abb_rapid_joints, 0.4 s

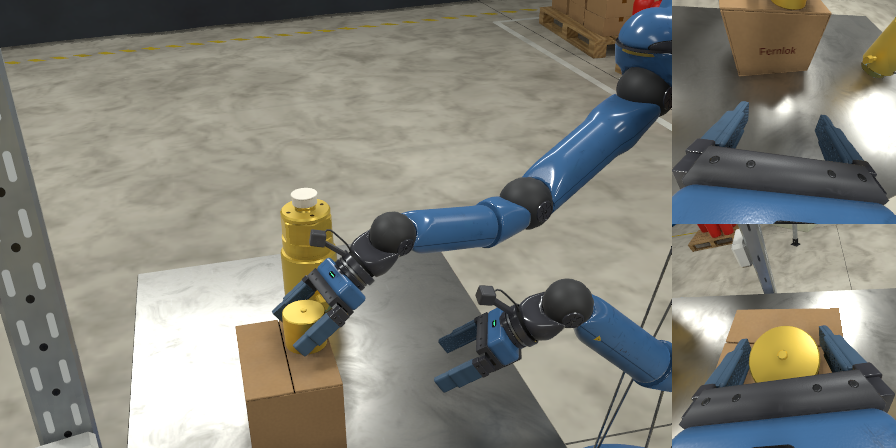R joints -25 62 43 -14 -51 -164, 854 95 179, 81 16 -57, 21 -98 1, 94. L joints 0 10 122 18 -80 164, 611 152 105, 76 -30 -57, -36 -93 0, 94. Torso joints 591. Camera 944 1151 916, -14 -88 -46, -98 19 -6
T_ROB_R: MoveAbsJ [-24.8,62.2,43.0,-14.0,-51.4,-164.1], vmax, fine, tool0;
T_ROB_R: g_MoveTo 93.6;
T_ROB_L: MoveAbsJ [0.4,10.4,122.3,17.8,-80.2,163.9], vmax, fine, tool0;
T_ROB_L: g_MoveTo 94.0;
Set_torso [590.6];

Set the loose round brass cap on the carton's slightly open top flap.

T_ROB_R: MoveAbsJ [-25.9,53.8,66.7,-12.8,-66.6,-167.1], vmax, fine, tool0;
T_ROB_L: MoveAbsJ [0.4,10.4,122.4,17.8,-80.2,163.9], vmax, fine, tool0;
